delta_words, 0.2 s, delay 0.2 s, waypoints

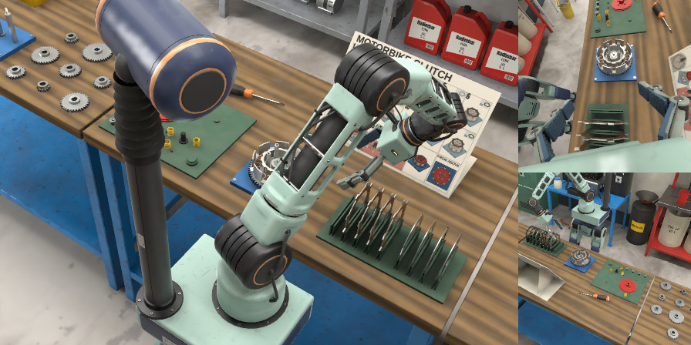R 259 1049 1040, -58 78 22, 34 -1 94, 133. Base. Camera 2113, 3 72 69, 100 -5 0

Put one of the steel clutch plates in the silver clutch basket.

R right 80 near 60 cw 2 tipleft 1 close 1 B500499500
